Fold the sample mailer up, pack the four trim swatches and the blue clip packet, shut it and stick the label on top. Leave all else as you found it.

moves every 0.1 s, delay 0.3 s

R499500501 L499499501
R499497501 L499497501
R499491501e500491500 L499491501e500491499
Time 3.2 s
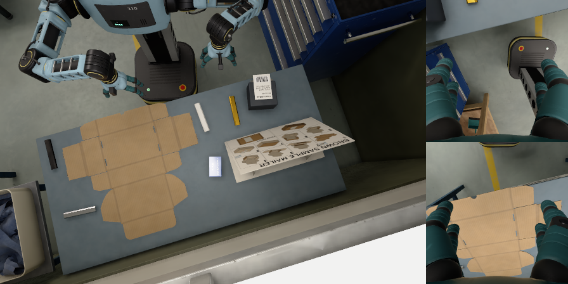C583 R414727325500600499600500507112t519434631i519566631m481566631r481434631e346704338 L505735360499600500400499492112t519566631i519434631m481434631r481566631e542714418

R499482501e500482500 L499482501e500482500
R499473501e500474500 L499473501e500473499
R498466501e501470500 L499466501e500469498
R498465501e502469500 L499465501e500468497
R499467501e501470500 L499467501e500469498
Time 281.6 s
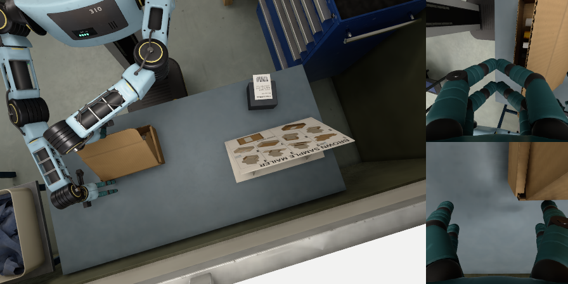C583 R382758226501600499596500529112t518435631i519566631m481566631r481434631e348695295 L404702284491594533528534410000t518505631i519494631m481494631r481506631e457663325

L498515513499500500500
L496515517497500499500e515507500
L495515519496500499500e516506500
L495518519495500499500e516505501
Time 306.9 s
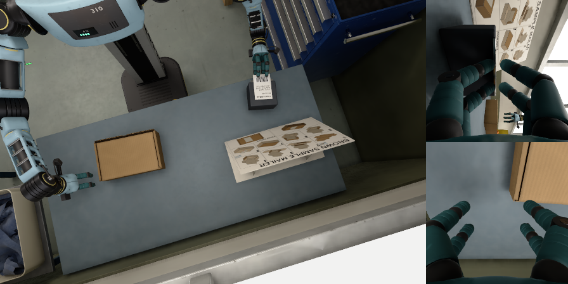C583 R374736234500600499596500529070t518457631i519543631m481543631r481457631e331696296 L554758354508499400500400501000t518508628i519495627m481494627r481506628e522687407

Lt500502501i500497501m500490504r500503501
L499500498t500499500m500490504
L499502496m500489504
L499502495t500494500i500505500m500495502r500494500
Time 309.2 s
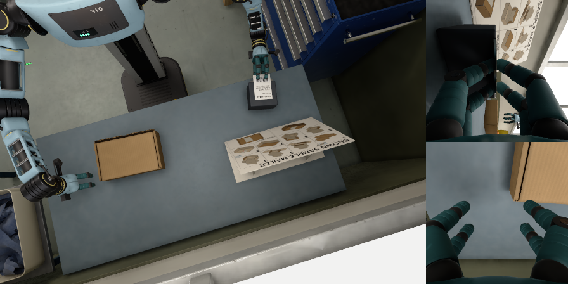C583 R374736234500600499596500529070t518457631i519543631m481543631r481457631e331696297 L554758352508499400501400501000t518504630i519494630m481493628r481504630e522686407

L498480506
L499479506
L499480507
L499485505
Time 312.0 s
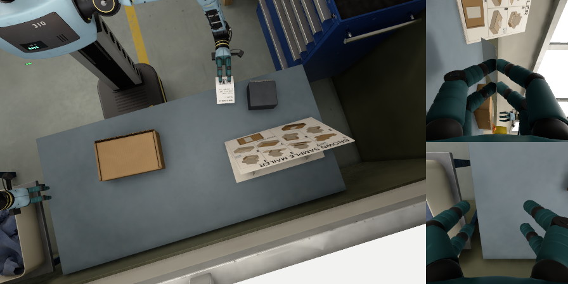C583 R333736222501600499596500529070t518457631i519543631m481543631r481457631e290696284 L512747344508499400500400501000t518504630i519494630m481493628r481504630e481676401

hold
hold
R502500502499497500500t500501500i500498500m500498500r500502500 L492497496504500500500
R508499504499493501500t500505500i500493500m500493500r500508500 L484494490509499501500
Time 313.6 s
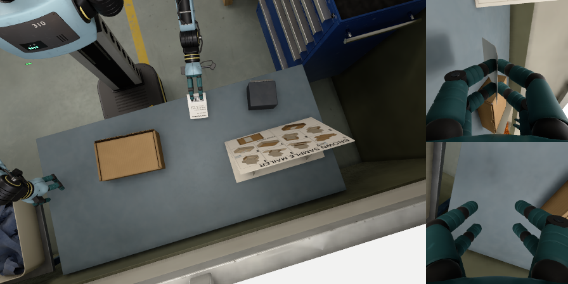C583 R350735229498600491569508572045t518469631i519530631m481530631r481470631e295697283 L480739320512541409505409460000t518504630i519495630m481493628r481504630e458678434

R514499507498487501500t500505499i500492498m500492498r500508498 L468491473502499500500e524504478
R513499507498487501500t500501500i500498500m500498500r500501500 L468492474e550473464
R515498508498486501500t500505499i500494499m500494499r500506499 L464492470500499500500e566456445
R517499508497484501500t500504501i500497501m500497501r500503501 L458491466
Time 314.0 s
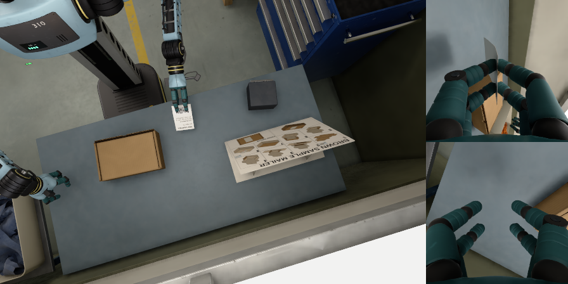C583 R356735231499599487555512583037t518473631i519526631m481526631r481475631e297696283 L467736308512543411506410457000t518504630i519495630m481494628r481504630e455695431

R519499509497482501500 L453492465497498500500
R520500510497481501500t500504501i500496501m500496501r500503501 L448494466495498500500e546462390
R521499511497481501500t500501500i500499500m500499500r500501500e506501500 L444498466494498500500e529475381
R521499511497481502500t500505498i500493498m500493498r500507498e511500499 L441500467493498499500e510495385
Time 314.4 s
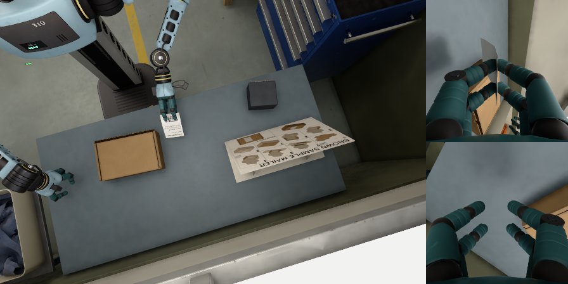C583 R361735233499599484539515591027t518478631i519521631m481521631r481479631e299696283 L455734297514544411506410457000t518504630i519495630m481494628r481504630e476680411

R520498510497481502500t500506500i500495500m500496500r500505500 L439504468493498499500e494516396
R521499510497480502500t500504499i500495499m500495499r500505499 L437506471492498500500e482533411
R520499510497480501500t500500501i500501501m500501501r500499501 L438507474492498500500
R521499510497480501500t500505500i500496500m500496500r500504500 L439507476491498499500
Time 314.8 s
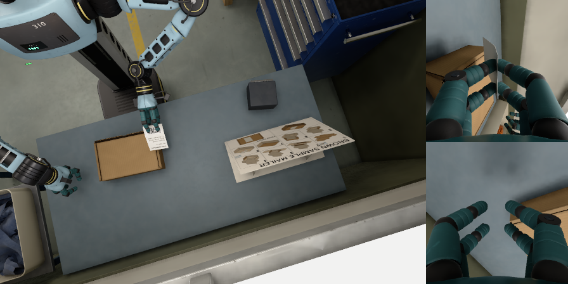C583 R369735236501598481518519597018t518483631i519516630m481516630r481484630e302696283 L438734286517537409506407464000t518504630i519495630m481494628r481504630e483676373

R521497510497480502500t500504501r500503501 L440506476491498499500
R521498509497481502500t500505500m500496500r500504500 L443507477492498499500
R517498508498485501500t500505500i500496500m500496500r500504500 L452506481493499499500
R512498507498489501500t500506499i500496500m500496500r500505500 L464505486495499499500
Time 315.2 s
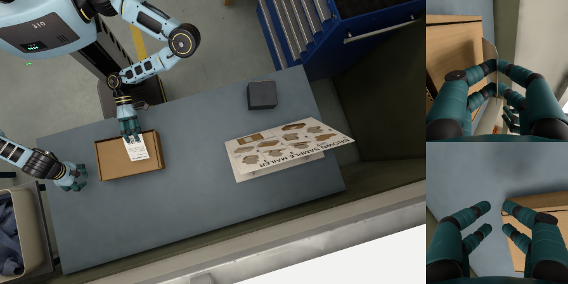C583 R376735239504597478495522597010t518487631i519513631m481513631r481486631e306695282 L418736276519528406506404473000t518504630i519495630m481494628r481504630e473688348

R506498505499494500500t500505500i500496500m500496500 L479502492
Rt500505500i500496500m500496500r500504500 Li500517490m500516490
Ri500496500m500496500r500505500
Rt500501500i500499500m500499500r500501500
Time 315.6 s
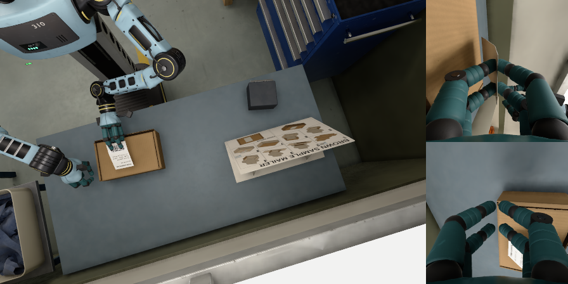C583 R381734241506597476480524595000t518493631i519509631m481509631r481491631e308695282 L405738270521521405505402479000t518504630i519495630m481494628r481504630e461696337

Rt500505498i500493498m500494498r500506498 L500500501
Rt500508496i500489495m500490495r500511495
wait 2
Rm500491496 L500500501
hold
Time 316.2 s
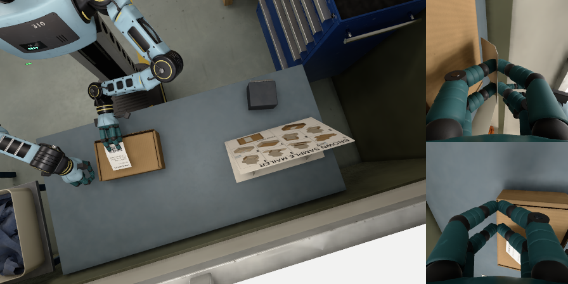C583 R381734241506597476479524595000t518496631i519507631m481506630r481494631e308695282 L404738270521521405505402480000t518504630i519495630m481494628r481504630e461696337

hold
R502501502 L501504500e499498498
R506503504 L502509498
R510506506501500500500 L502512497
R514508507 L502513498501500500500
R515509508502500501500 L501512500504500501500
R515508509 L500511503508500502500
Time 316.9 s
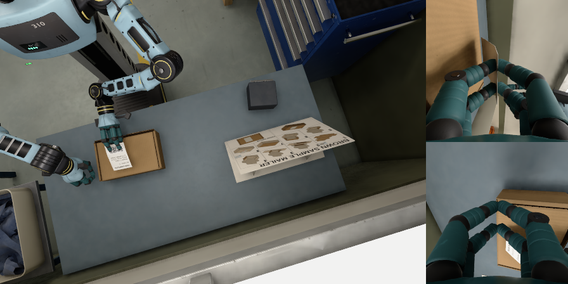C583 R382735242506597477480524595000t518496631i519507631m481506630r481494631e309695283 L405740269521521405505402480000t518504630i519495630m481494628r481504630e460697336

R514508509502500501500 L499511504513500503500
R515508509 L499511505517500503500
R515508509502500500500 L498511505520500504500
R514508509 L498510505521500504500
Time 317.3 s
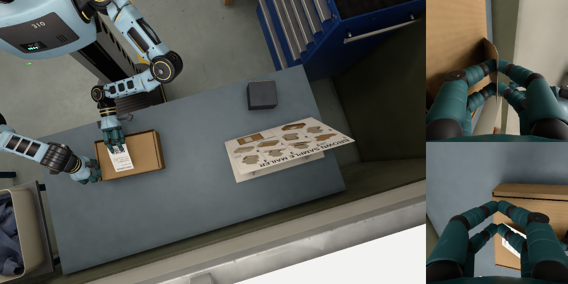C583 R387738244505598479479522595000t518496631i519507631m481506630r481494631e314695284 L405744269521526406507403475000t518504630i519495630m481494627r481504630e461697337

R512507508 L498508504520500504500
R508506507501500500500 L498507504518501504500
R505503505 L499504502513501503500
L499501502
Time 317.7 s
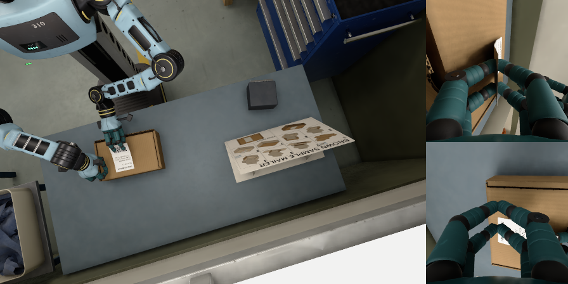C583 R392741247505598481479520596000t518496631i519507631m481506630r481494631e319696285 L405749271519547414511412454000t518504630i519495630m481494627r481504630e462694337

hold
hold
hold
hold
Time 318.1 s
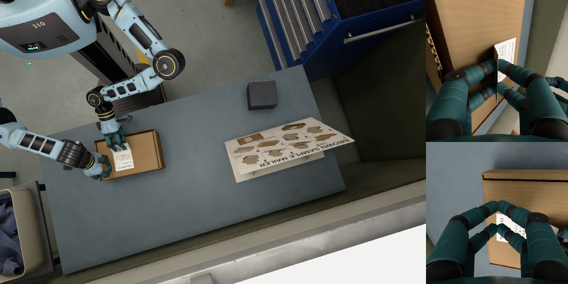C583 R394742248505598481479519596000t518496631i519507631m481506630r481494631e320696285 L405750271517559421513419442000t518504630i519495630m481494627r481504630e463693337

hold
hold
L498499501
hold
hold
L499499501
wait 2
R511506505504500501500t500513493i500480489m500482490r500518489
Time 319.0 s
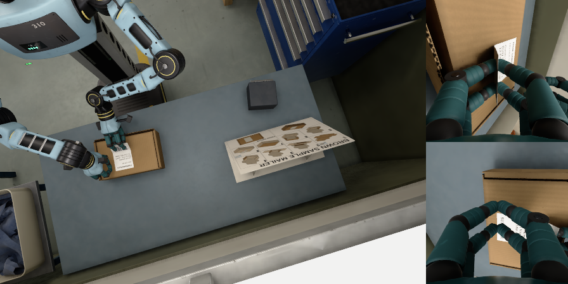C583 R394742248505598481479519596000t518496631i519507631m481506630r481494631e320696285 L404750272517559421513419442000t518504630i519495630m481494627r481504630e463693337

R523512509508500501500t500521487i500469479m500471480r500530479
R535519512512500502500t500525483i500463472m500465473r500535472
R537522511512500502500
R529520509509500502500
R518516506i500464472
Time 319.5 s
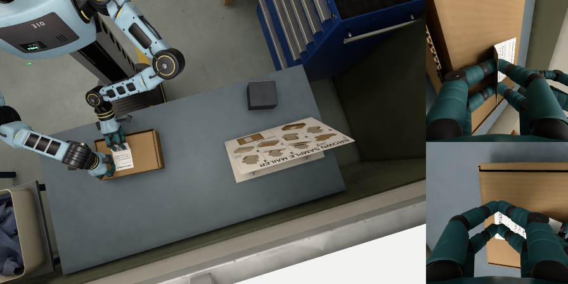C583 R400746250503599489479512597000t518497630i519506631m481505630r481496630e329694288 L404750272517559421513419442000t518504630i519495630m481494627r481504630e463693337

R508511504
R503508501
R500505501
hold
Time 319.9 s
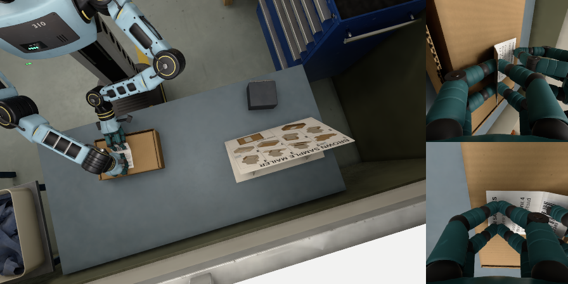C583 R408752253501600497479503598000t518497630i519506631m481505630r481496630e342690294 L404750272517559421513419442000t518504630i519495630m481494627r481504630e463693337

Lt500489495i500517491m500516491r500481488
hold
hold
L499497500t500494497i500509496m500508496r500490495
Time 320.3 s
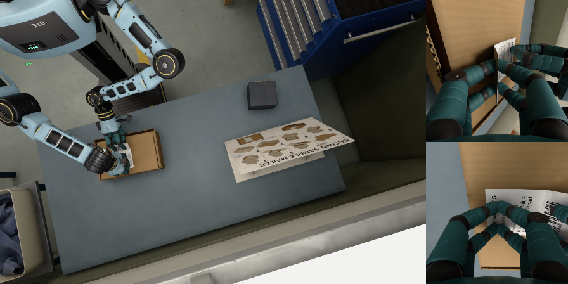C583 R408752253501600497479503598000t518497630i519506630m481505630r481496630e344690295 L404750272517559421513419442000t518504630i519495630m481494627r481504630e463693337

L499495500t500500499i500500499m500500499r500500501
Lt500502500i500498500m500498500r500502500
L499497502t500504500i500496500m500496500r500504500
L498496511
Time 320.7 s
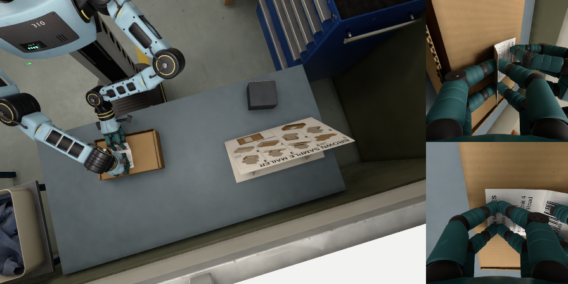C583 R408752253501600497479503598000t518497630i519506630m481505630r481496630e344690295 L404750272517559421513419442000t518505630i519495630m481493628r481505630e463692337

L497493522501499500500t500501500i500499500m500501500r500500499
L502484534506499501500t500506500i500494500m500494501r500506500
L509476540511499502500t500508500i500492500m500491502r500508500e520481515
L518469539517499503500t500510501i500488500m500488503r500510501
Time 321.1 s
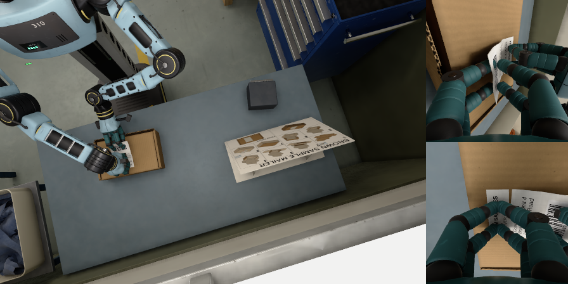C583 R409753253501600497479503598000t518497630i519506630m481505630r481496630e344690295 L404748274517559421513420442002t518508630i519490630m481490628r481508630e464692338

L526467532520499504500i500489501r500508501
L538470522521499504500t500507500i500488500m500494501r500508500
L547474515520500504500t500507500i500488500m500496501r500508500
L555479511518500503500t500506500i500489499m500496500r500507500
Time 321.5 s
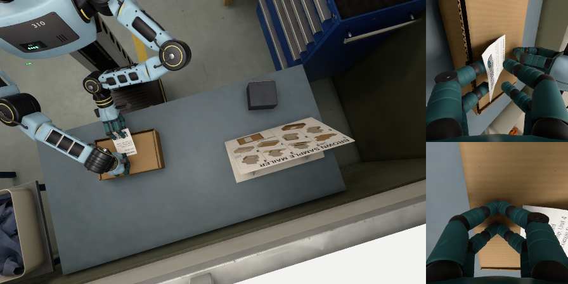C583 R409753253501600497479504598000t518497630i519506630m481505630r481496630e344690295 L409740287515571432516430431021t518517631i519480631m481480630r481516631e472685344

L559482509517500503500t500506500i500490499m500495500r500507500
L560484510515500503500t500505500i500492499m500494500r500506500
L561486511514500503500t500507500i500492499m500493500r500507500
L560488514513500503500t500506500i500493500m500494500r500506500
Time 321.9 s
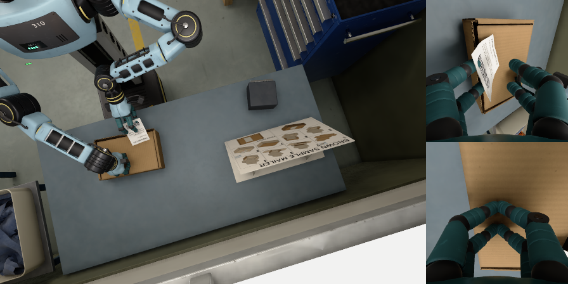C583 R409753253501600497479504598000t518497630i519506630m481505630r481496630e344690295 L426733292512585448519447417040t518524631i519468630m481476631r481524631e481675362

L559490516512499503500t500507500i500494500m500493500r500507500
L558492519510499502500t500506500i500494500m500493500r500507500
L556493520509499501500t500506500i500495500m500493500r500507500
L547495518507500501500
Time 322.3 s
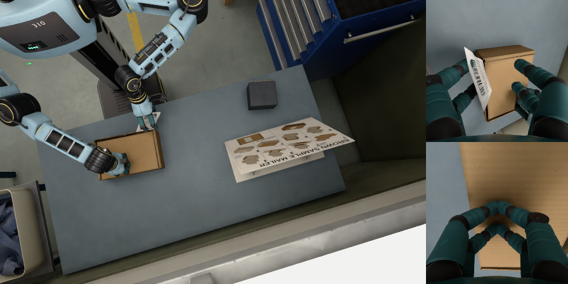C583 R409753253501600497479504598000t518497630i519506630m481505630r481496630e344690295 L446729296508592462520461410055t518532631i519460630m481469631r481531631e484672379

L535497514506500501500i500499501
L520498509i500501501
Li500502501
L502499502i500503501
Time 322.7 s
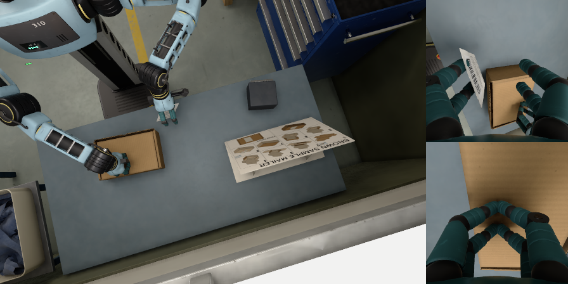C583 R409753253501600497479504598000t518497630i519506630m481505630r481496630e344690295 L462727303506595470521470407065t518537631i519456630m481463631r481538631e483671391

Li500504501
Li500504501
Li500504500
hold
